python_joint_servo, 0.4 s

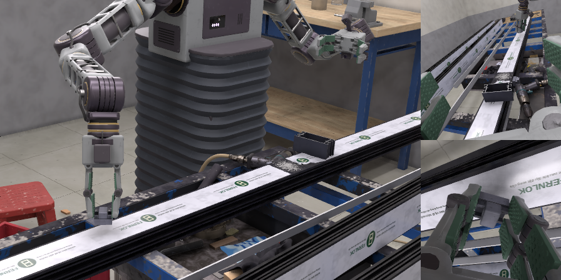R joints 35 67 -20 58 60 -74 17, 573 -805 109, 27 -21 -94, 62 78 0, 35. L joints -5 45 -1 132 109 -46 130, 465 111 292, 34 -94 -7, -94 -34 4, 112. Torso joints 330. Camera 1594 -1519 729, -67 66 -35, 69 72 4
right.servo_j([0.606, 1.173, -0.355, 1.006, 1.050, -1.291, 0.291])
right.gripper.move(0.035)
left.servo_j([-0.092, 0.792, -0.021, 2.301, 1.909, -0.802, 2.262])
left.gripper.move(0.112)
torso.move(0.330)

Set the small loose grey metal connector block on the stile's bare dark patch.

right.servo_j([0.411, 1.290, -0.337, 1.354, 1.154, -1.282, 0.456])
right.gripper.move(0.024)
left.servo_j([-0.090, 0.793, -0.022, 2.301, 1.908, -0.802, 2.264])
